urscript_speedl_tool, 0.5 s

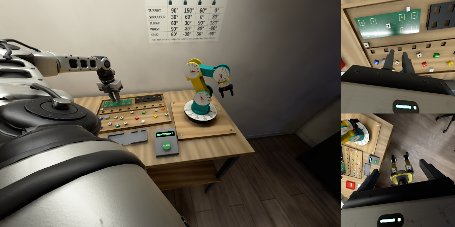R 284 -54 144, 0 100 0, 71 0 -71, 110. L -318 397 538, 1 100 -1, 99 -1 -15, 22. Base. Head 45 43. Camera 482, 0 68 73, 100 0 0

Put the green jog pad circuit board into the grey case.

speedl(in_tool([0.000, 0.000, 0.000, 0.00, 0.00, 0.00]), a=5) # right
rq_move(0) # right
speedl(in_tool([0.098, -0.062, 0.000, 0.00, -0.01, -0.60]), a=5) # left
rq_move(204) # left
set_base([0.000, 0.000, 0.000])
set_head([0.00, 0.00])
